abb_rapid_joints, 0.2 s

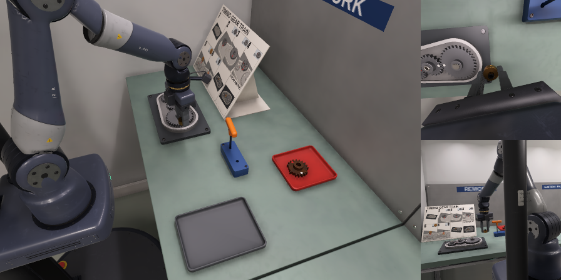R joints -22 29 96 -1 56 10, 439 153 93, 0 -1 -100, 21 -98 1, 31. Torso joints 491. Base. Camera 309 -533 664, 22 68 -69, 95 -33 -2
MoveAbsJ [-22.1,28.6,95.5,-0.5,56.1,10.0], vmax, fine, tool0;
g_MoveTo 31.2;
Set_torso [491.2];
Set_base [0.0,0.0,0.0];

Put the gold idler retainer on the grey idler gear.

MoveAbsJ [-25.9,30.5,92.4,0.0,57.3,4.6], vmax, fine, tool0;
g_MoveTo 0.0;
Set_base [0.1,0.2,0.0];
